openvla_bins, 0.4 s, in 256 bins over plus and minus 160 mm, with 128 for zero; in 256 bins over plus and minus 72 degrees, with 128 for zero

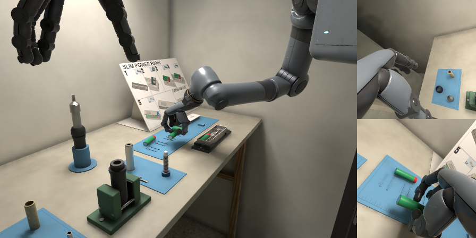R -9 52 799, 1 94 34, -78 -21 59, 4, tips 17 32 107, 25 60 109, 6 45 64, -13 42 57. L -122 -88 304, -1 95 33, 99 -4 14, 96, tips 17 13 122, 29 -106 123, 6 -107 125, -18 -107 121. Base. Camera 1159, 1 -95 -33

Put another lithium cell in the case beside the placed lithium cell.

199 121 135 131 135 124 0 128 128 128 128 128 128 128 128 128 128 128 128 128 128 128 128 128 128 255 128 128 128 128 128 128 128 128 128 128 128 128 128 128 128
